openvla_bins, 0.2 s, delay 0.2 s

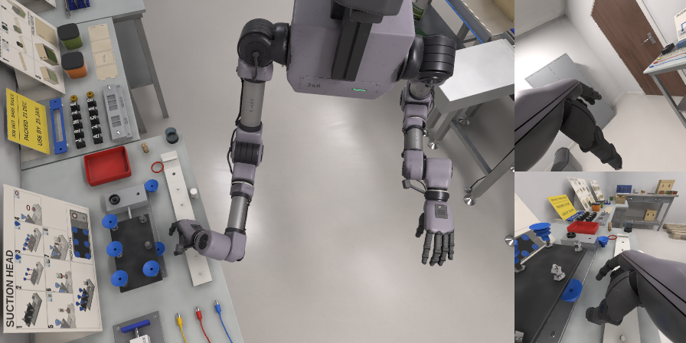R -261 226 1312, -53 56 64, -23 -82 53, 34, tips 15 13 124, 24 80 126, 5 43 74, -11 40 66, -27 37 60. L 476 216 1178, -7 86 50, 10 -49 87, 96, tips 15 12 123, 26 -105 124, 5 -106 125, -16 -106 122, -40 -102 103. Base. Camera 1306, 1 -50 -87

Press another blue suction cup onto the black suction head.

115 132 128 128 128 128 91 128 128 128 128 128 128 128 128 128 128 128 128 128 128 128 128 128 128 128 128 128 255 128 128 128 128 128 128 128 128 128 128 128 128 128 128 128 128 128 128
